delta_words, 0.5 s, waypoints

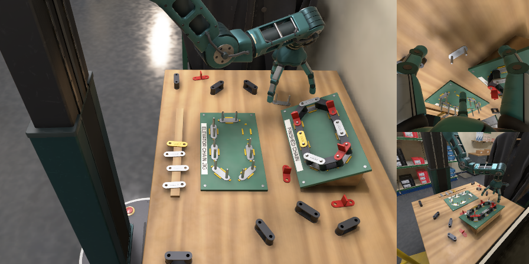R 278 677 883, 4 99 -13, 29 -14 -95, 148, tips 0 -82 153, 71 41 153, -71 41 153. Base. Camera 752, 0 70 71, 100 -1 0

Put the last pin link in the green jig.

R left 5 away 4 tipaway 1 ccw 8 close 38t500516500i481490500m519489500 B500500500
